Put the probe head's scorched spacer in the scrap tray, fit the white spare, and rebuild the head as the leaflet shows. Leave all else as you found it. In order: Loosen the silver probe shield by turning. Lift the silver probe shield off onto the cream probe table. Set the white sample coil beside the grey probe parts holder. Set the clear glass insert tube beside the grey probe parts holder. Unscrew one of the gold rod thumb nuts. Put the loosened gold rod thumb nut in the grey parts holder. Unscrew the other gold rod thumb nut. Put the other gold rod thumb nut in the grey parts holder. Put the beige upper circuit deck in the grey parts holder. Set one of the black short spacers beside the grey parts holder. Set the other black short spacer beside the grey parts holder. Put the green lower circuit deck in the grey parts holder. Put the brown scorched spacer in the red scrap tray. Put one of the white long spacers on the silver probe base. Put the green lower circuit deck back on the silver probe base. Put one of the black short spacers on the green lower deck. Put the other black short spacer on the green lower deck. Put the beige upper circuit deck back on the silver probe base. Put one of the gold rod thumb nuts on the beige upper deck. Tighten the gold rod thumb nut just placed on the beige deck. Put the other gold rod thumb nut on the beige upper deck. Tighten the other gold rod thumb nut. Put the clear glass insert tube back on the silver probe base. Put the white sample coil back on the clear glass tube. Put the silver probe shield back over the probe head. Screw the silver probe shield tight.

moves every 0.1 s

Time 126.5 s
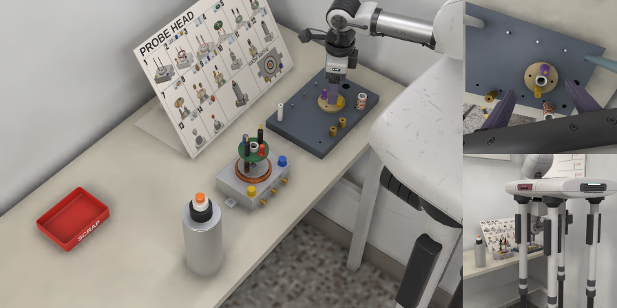C549 R558795558500600500518500598078e637735513

R483460477500505500460
R477465470500507499462
R473469467499509500500
R469475465499512500500
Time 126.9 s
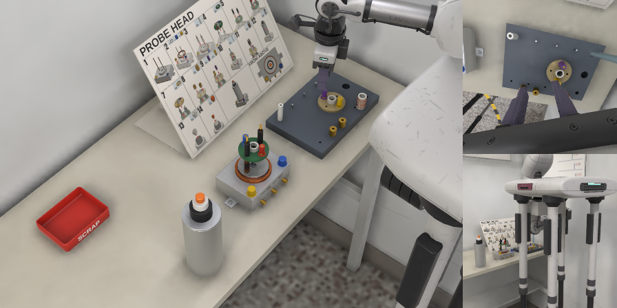C549 R549779547500600500528500596040e633726515

R468479464500514500500
R466481462500514500500
R465482460499514500500
R465484459499514500500
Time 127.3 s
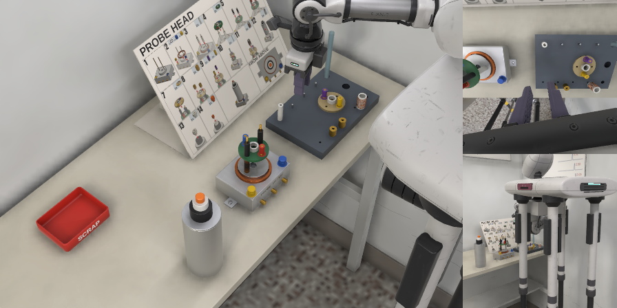C549 R534771531500600500547500588025e623717520

R466488459500513500500
R467492458500511501500
R468496458499509501500
R472504464499506500500
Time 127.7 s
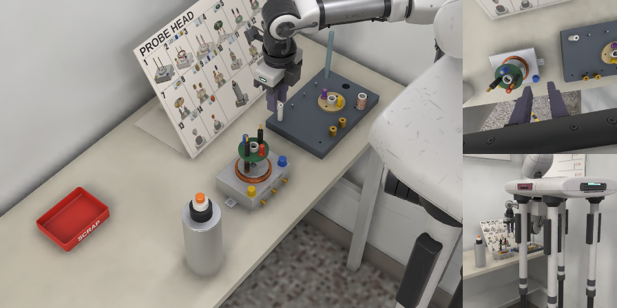C549 R519767513500600500561500579025e609710524

R476511472500504500500
R485516484
R494516494
R500510499
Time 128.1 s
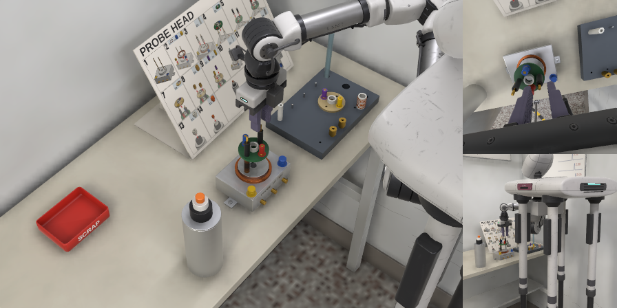C549 R512772506500600500564499577025e600709527

hold
R500500501
hold
hold
R500500500
